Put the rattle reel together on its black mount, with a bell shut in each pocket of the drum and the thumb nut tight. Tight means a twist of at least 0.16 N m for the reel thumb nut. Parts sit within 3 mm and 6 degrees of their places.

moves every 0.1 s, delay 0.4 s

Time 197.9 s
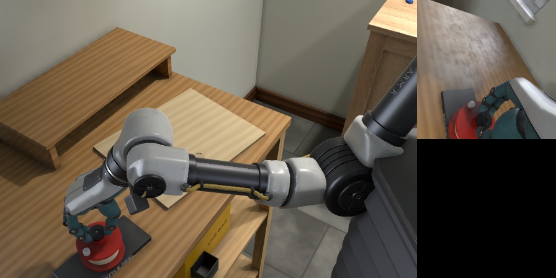C543 R451656366500600499401500489018t513530624i524562625m507564625r490543556l478542551e552623369

Rt510532486i498487495
hold
R500498500501502500500
R500498500501503500500
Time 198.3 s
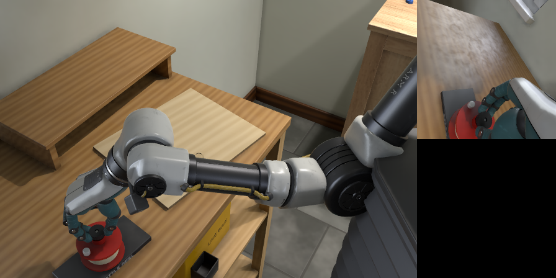C543 R451656366500600499401500489017t514530624i524562625m506564625r490543556l478542551e552623369

R500498500500504500500
hold
R500498500500503501500
R500498500501504501500
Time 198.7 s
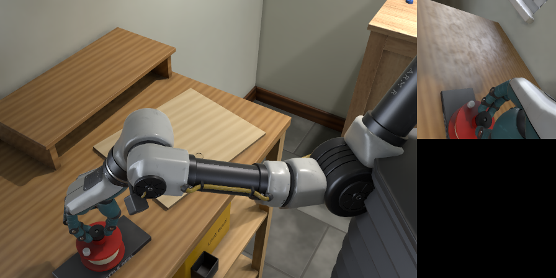C543 R451656366501600500400501490017t514531624i525562624m506564625r490543556l478542551e552623369

R500498500501504500500
R500498500500504500500
R500498500500504500500
R500498500500504500500t511531486
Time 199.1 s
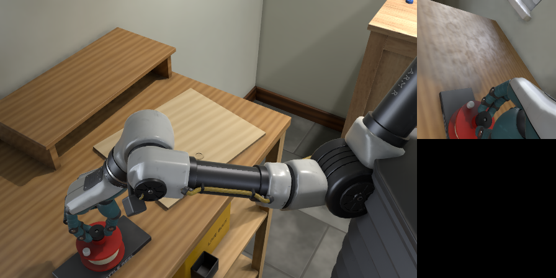C543 R451656366500600500400500494017t514531624i525562624m506564625r490543556l478542551e553623368

R500498500500504500500
hold
hold
hold
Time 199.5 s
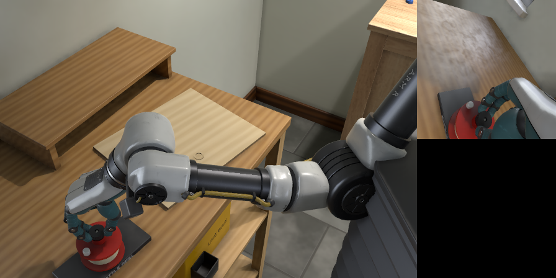C543 R451656366500600500400500498017t514531624i525562624m506564625r490543556l478542551e553623367

hold
hold
hold
Rt512531486i496486495m499485493
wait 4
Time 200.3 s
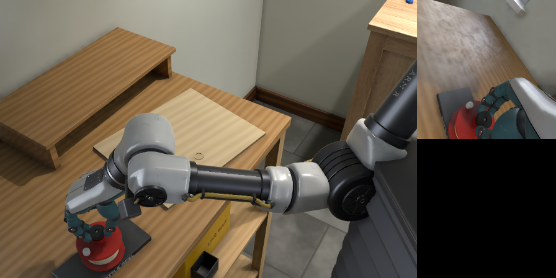C543 R451656366500600499400500500017t514531624i525562624m506564625r490543556l478542551e553623367

R500498500501502500500
hold
hold
hold
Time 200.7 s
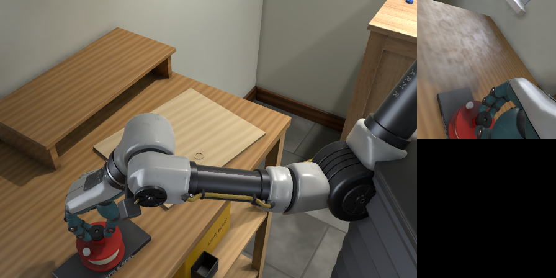C543 R451656366500600499400500500017t515531624i523563625m505563624r490543556l478542551e553623367

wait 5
Rt510531486m501486494
hold
Rt509530488m500487495
Rt505515496i499493498m500493498
Rt500499500i500501500m499500500
Rt500498500i500503500m500502500
Rt501496499i500505500m499504499
R501498500t501492500i500509500m500510500r500499502l500499502
Rt501491500i500508501m501507501r500497504l500499503
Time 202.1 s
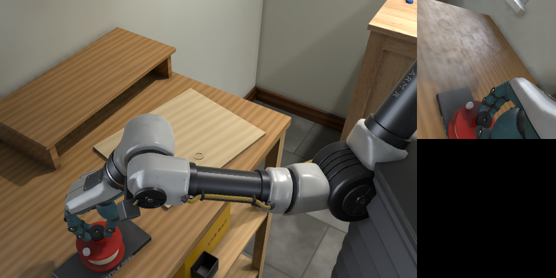C543 R451656366500600500400500501019t515529624i524563625m505564625r490543556l478542551e553623367

Rt500494501i500505501m501505501r500498507l501498506
Rt500499500r500500504l500499503
R501494500500499500500r500500504
R502486500500497500500l500500502
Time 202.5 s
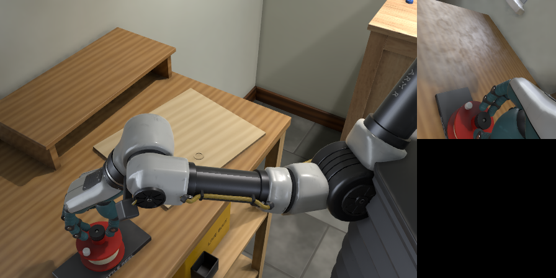C543 R451656367500600500400500502035t516522624i524571625m505572625r490542558l478541552e553623367

R505478504500496501500m501500500r500500502
R510474508500496500500r500500502
R517476515500497500500r500500502l500500502
R522481520
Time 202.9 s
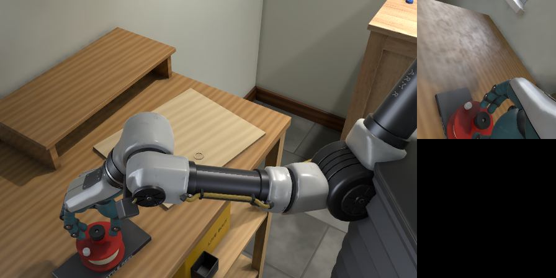C543 R451654367500600500400500500038t516520624i524573626m506573625r490541563l478540556e552623367

R526486525
R527485526l501499501
R526485526
R527485525
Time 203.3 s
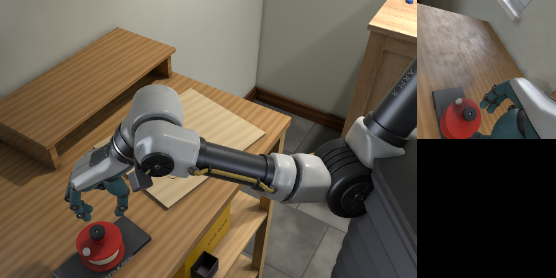C543 R457645373500600500400500496037t516520624i524573626m507573625r490541566l478540558e555625371

R527485524
R527485524
R527485525
R527486526
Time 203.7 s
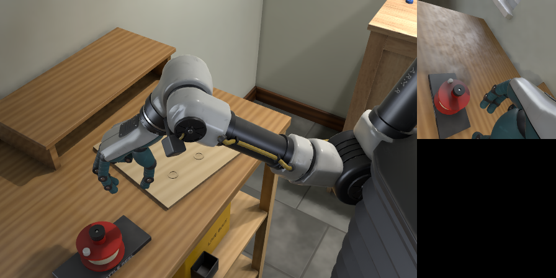C543 R467640384499600500400499496037t516520624i524573626m507573625r490541566l479539559e561628381

R524487523
R519490516
R512493508
R505496502
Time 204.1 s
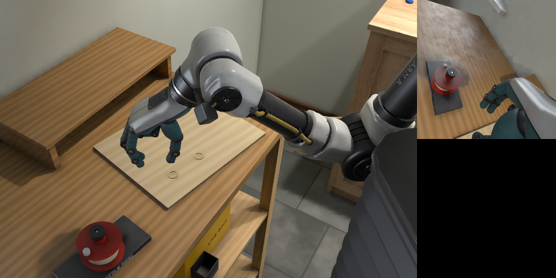C543 R478634394499600500400499496037t516520624i524573626m507573625r490541566l479539559e569630398

R501498499
hold
hold
hold
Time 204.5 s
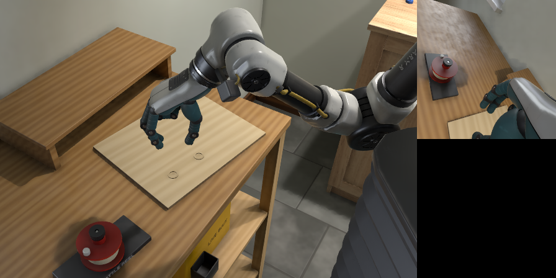C543 R484632399500600500400500496037t516520624i524573626m507573625r490541566l479539559e573628410

hold
R500499499
R499500500
hold
R500499499
hold
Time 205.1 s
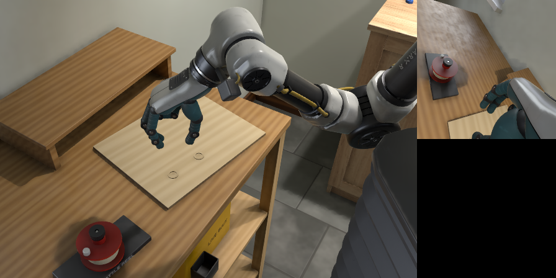C543 R484632399500600500400500496037t516520624i524573626m507573625r490541566l479539559e573628410

hold
hold
hold
hold
